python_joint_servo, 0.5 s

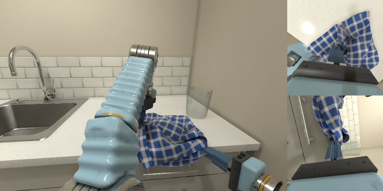R joints -24 55 63 90 33 15 7, 221 398 912, -37 93 -7, -3 7 100, 3. L joints 46 -35 -12 76 -29 106 -130, 0 504 986, -5 26 -96, 83 54 10, 2. Torso joints 254. Camera -21 94 1203, 9 95 -29, 100 -9 0
right.servo_j([-0.413, 0.958, 1.099, 1.573, 0.573, 0.259, 0.126])
right.gripper.move(0.003)
left.servo_j([0.797, -0.615, -0.216, 1.323, -0.507, 1.858, -2.266])
left.gripper.move(0.002)
torso.move(0.254)

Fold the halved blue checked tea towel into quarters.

right.gripper.move(0.000)
left.servo_j([0.762, -0.444, -0.338, 1.107, -0.478, 1.801, -2.192])
left.gripper.move(0.000)
